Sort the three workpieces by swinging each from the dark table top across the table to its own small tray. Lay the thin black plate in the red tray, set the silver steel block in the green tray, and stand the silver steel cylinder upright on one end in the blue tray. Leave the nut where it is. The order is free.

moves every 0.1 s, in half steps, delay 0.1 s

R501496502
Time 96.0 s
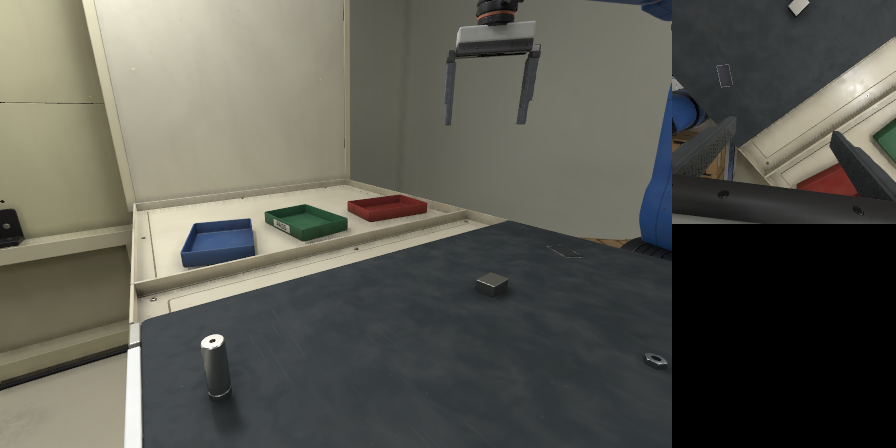C518 R578504425500600500403500524128

R506498500
R510500499
R520504493
R531512487500500500488
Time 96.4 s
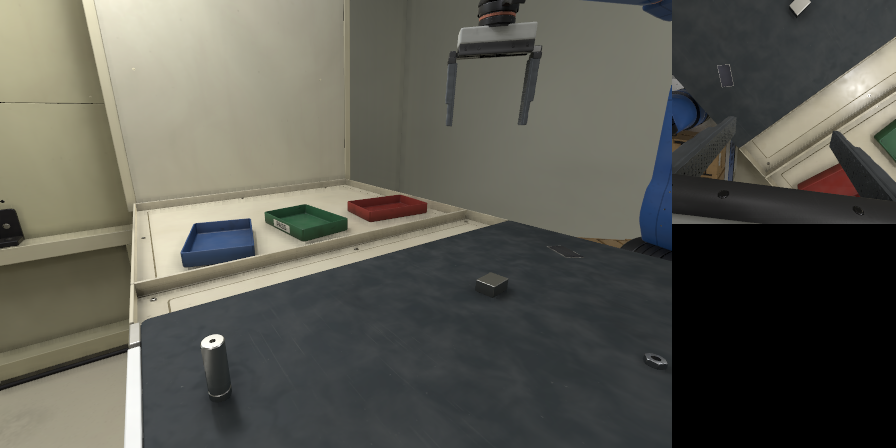C518 R579505424500600500403500524128

R546522477500498500500
R556530471498496501465
R562538465498492501500
R562542465500490500460
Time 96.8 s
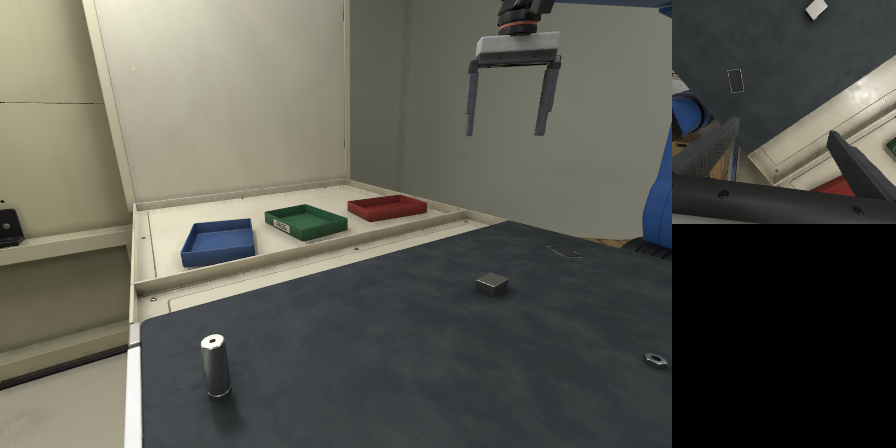C518 R589510419500600500402500522104

R559550468500488500477
R558556472500486500476
R558562472499484498500
R556568471499482498500
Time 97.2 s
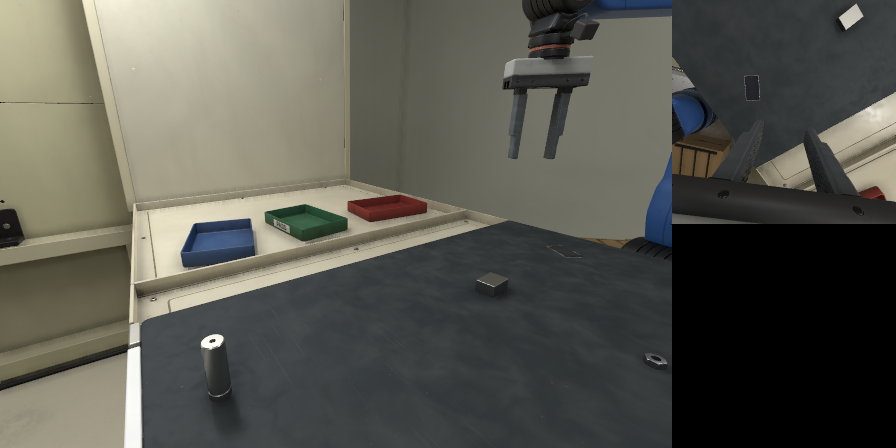C518 R600522413500600501401500513055

R555572472497484500500
R552572474498484501500
R546574477500488500500
R539578478500490500503
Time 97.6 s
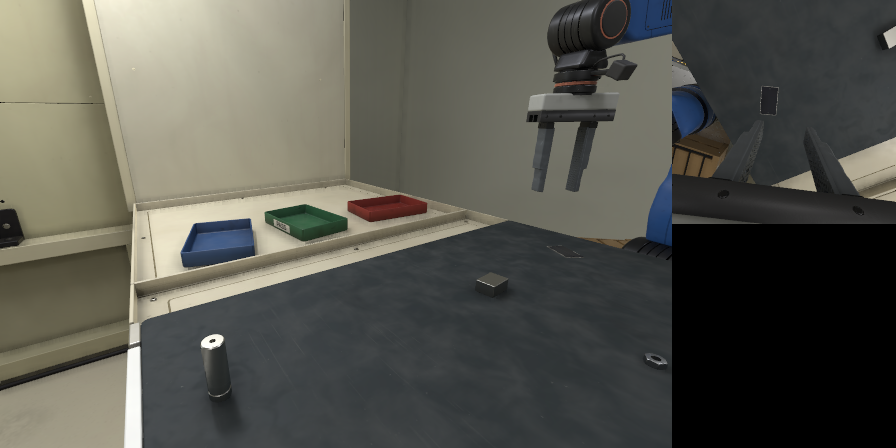C518 R611538407500600500400500501055

R533578483
R527578488497496500500
R519568492497498500496
R510554494
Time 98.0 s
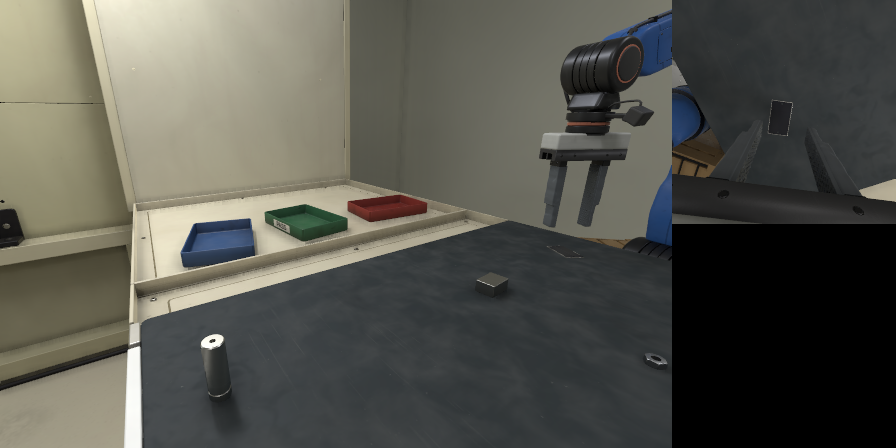C518 R617554403500600500400500497058

R506536498
R504520502500500500506
R503506503
hold
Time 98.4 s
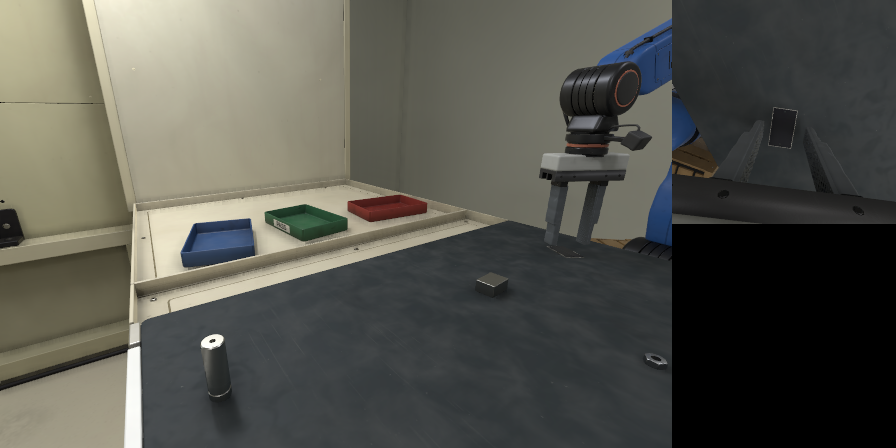C518 R618562403500600500400500497054

R501498502
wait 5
R503494503
R504492502
hold
